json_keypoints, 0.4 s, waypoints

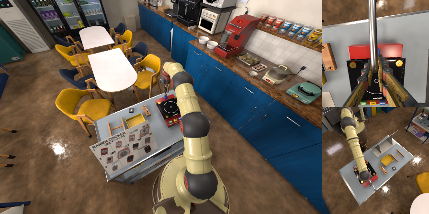R 809 -152 189, 0 0 -100, 8 -100 0, 10. Base. Head -19 53. Camera 53 165 1013, 56 -20 -80, -33 -95 0
{"arm": {"points": [809.3, -151.6, 309.0, 808.2, -136.4, 189.0, 810.5, -166.7, 189.0]}, "base": [0.0, 0.0, 0.000], "head": [-0.332, 0.923]}

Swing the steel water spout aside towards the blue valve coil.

{"arm": {"points": [808.8, -152.1, 298.2, 807.9, -141.9, 178.2, 809.4, -161.9, 178.2]}}
